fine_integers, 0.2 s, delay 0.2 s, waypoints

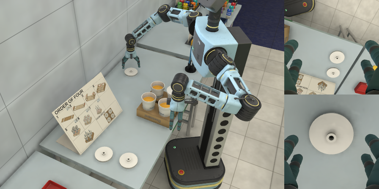R 459 -438 71, 0 1 -100, -100 -1 0, 104, tips 18 -60 131, 19 60 131, -19 60 131, -19 -60 131. L 319 398 335, 0 0 -100, 25 97 0, 104, tips 19 60 131, 19 -60 131, -19 -60 131, -19 60 131. Base. Camera 602 1322 1325, -10 -74 -66, -99 13 0
45867,-43764,7082,-22327,22041,50,10404,1814,-5996,13140,1857,6027,13101,-1857,6013,13088,-1857,-5979,13139,31893,39842,33525,4004,31134,-22,10385,1858,6009,13091,1857,-5996,13079,-1857,-6039,13138,-1857,6013,13094,0,0,0

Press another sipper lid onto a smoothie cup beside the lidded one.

45935,-43771,4654,-22324,22035,44,10411,1820,-6019,13133,1857,6115,13095,-1857,6101,13082,-1857,-5987,13146,31869,39842,33527,3999,31188,-156,10354,1858,6012,13092,1857,-5973,13057,-1857,-6012,13052,-1857,5966,13089,1,7,1
